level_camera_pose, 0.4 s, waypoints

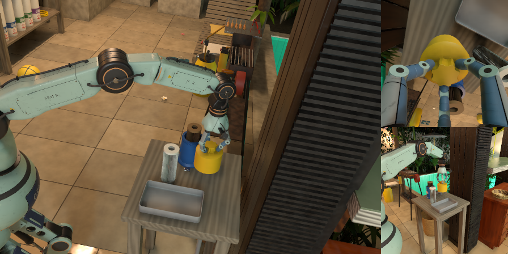R 171 772 954, 1 100 0, -97 1 25, 42, tips 0 -28 146, 25 15 146, -26 14 147. Camera 953, 7 59 81, 99 -12 0
R543693489501600500403501525042t500500500i500500500m500500500

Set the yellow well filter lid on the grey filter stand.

R543704487500600500405500532027t500528485i466480478m535480477
